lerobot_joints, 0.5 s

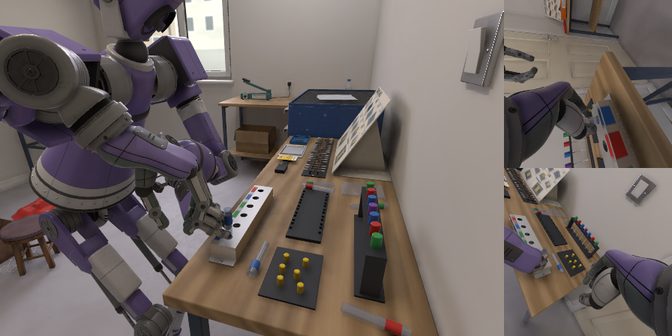R joints 97 102 -61 138 -88 54 -171, 376 -286 984, 0 0 -100, 87 50 0, 19, tips 15 30 125, 21 64 125, 4 64 125, -12 64 122. L joints 56 3 -79 125 -23 -94 -10, 371 -121 859, 72 28 -64, -35 94 1, 5, tips 16 -33 124, 15 -61 125, 6 -45 64, -10 -42 58. Torso joints 380. Base. Camera 588 -564 1190, -31 88 -37, 95 32 -2
{"right_j1.pos": 97.4, "right_j2.pos": 101.5, "right_j3.pos": -61.1, "right_j4.pos": 137.8, "right_j5.pos": -87.9, "right_j6.pos": 54.3, "right_j7.pos": -170.6, "right_grip.pos": 20, "right_thumb_x.pos": 15.3, "right_thumb_y.pos": 29.7, "right_thumb_z.pos": 124.5, "right_index_x.pos": 21.0, "right_index_y.pos": 63.8, "right_index_z.pos": 125.5, "right_middle_x.pos": 4.0, "right_middle_y.pos": 63.7, "right_middle_z.pos": 125.0, "right_ring_x.pos": -12.4, "right_ring_y.pos": 64.5, "right_ring_z.pos": 121.8, "left_j1.pos": 56.4, "left_j2.pos": 3.4, "left_j3.pos": -79.5, "left_j4.pos": 125.0, "left_j5.pos": -23.3, "left_j6.pos": -93.8, "left_j7.pos": -9.9, "left_grip.pos": 5, "left_thumb_x.pos": 16.3, "left_thumb_y.pos": -33.4, "left_thumb_z.pos": 124.4, "left_index_x.pos": 15.4, "left_index_y.pos": -61.3, "left_index_z.pos": 125.4, "left_middle_x.pos": 6.5, "left_middle_y.pos": -44.9, "left_middle_z.pos": 64.5, "left_ring_x.pos": -10.2, "left_ring_y.pos": -42.2, "left_ring_z.pos": 57.7, "t1.pos": 379.8, "forward.pos": 0.0, "left.pos": 0.0, "turn_left.pos": 0.0}

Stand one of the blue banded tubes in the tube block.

{"right_j1.pos": 97.4, "right_j2.pos": 101.5, "right_j3.pos": -61.1, "right_j4.pos": 137.8, "right_j5.pos": -87.9, "right_j6.pos": 54.2, "right_j7.pos": -170.7, "right_grip.pos": 20, "right_thumb_x.pos": 15.5, "right_thumb_y.pos": 29.3, "right_thumb_z.pos": 124.6, "right_index_x.pos": 21.0, "right_index_y.pos": 63.7, "right_index_z.pos": 125.2, "right_middle_x.pos": 4.1, "right_middle_y.pos": 63.9, "right_middle_z.pos": 125.0, "right_ring_x.pos": -12.5, "right_ring_y.pos": 64.4, "right_ring_z.pos": 121.8, "left_j1.pos": 55.6, "left_j2.pos": 1.0, "left_j3.pos": -79.9, "left_j4.pos": 123.9, "left_j5.pos": -26.2, "left_j6.pos": -97.0, "left_j7.pos": -9.1, "left_grip.pos": 11, "left_thumb_x.pos": 16.2, "left_thumb_y.pos": -28.9, "left_thumb_z.pos": 124.6, "left_index_x.pos": 15.5, "left_index_y.pos": -64.9, "left_index_z.pos": 125.7, "left_middle_x.pos": 6.5, "left_middle_y.pos": -44.5, "left_middle_z.pos": 65.2, "left_ring_x.pos": -10.2, "left_ring_y.pos": -42.2, "left_ring_z.pos": 57.8, "t1.pos": 379.8, "forward.pos": 0.0, "left.pos": 0.0, "turn_left.pos": 0.0}
